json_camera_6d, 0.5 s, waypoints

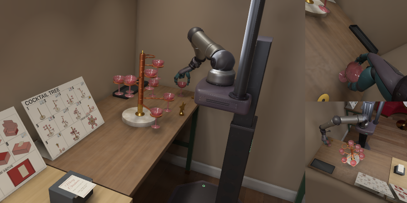R 223 -137 2004, -6 91 40, -99 -9 5, 66, tips 15 7 124, 24 88 125, 6 88 125, -10 40 60, -21 39 54. Base. Camera 775, 6 -91 -41
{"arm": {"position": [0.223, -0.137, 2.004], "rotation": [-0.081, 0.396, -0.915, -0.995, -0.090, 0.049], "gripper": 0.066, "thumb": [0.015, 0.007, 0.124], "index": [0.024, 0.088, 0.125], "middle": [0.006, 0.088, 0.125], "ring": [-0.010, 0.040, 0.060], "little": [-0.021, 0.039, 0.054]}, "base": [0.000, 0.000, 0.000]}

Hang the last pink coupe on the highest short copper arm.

{"arm": {"position": [0.223, -0.163, 1.989], "rotation": [-0.081, 0.396, -0.915, -0.995, -0.090, 0.049], "gripper": 0.051, "thumb": [0.015, 0.018, 0.124], "index": [0.024, 0.082, 0.125], "middle": [0.006, 0.082, 0.125], "ring": [-0.010, 0.042, 0.056], "little": [-0.021, 0.041, 0.052]}, "base": [0.000, 0.000, 0.000]}
